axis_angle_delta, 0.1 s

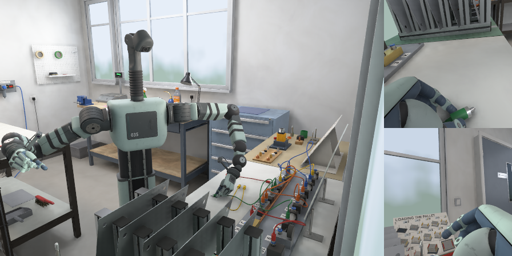R 446 -388 319, 56 72 -41, 81 -37 46, 17, tips 12 19 105, 13 60 105, 5 37 62, -8 34 55. L 319 297 10, -24 -57 -79, -92 38 0, 2, tips 15 -29 103, 14 -50 104, 6 -37 53, -8 -36 47. Base. Camera 1324 -255 632, -89 38 -25, 39 92 -1

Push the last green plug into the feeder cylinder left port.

right position: 0.0 0.0 0.0; rotation: -0.36 0.93 -0.04 0.1; gripper: 1.7; thumb: 0.0 0.0 0.0; index: -0.1 0.0 0.0; middle: 0.0 0.0 0.0; ring: 0.0 0.0 0.0
left position: 0.0 0.0 0.6; rotation: 0.57 0.33 0.76 0.1; gripper: 0.0; thumb: -0.1 -1.4 -0.5; index: 0.2 1.4 -0.6; middle: 0.0 0.0 0.0; ring: 0.0 -0.1 -0.1
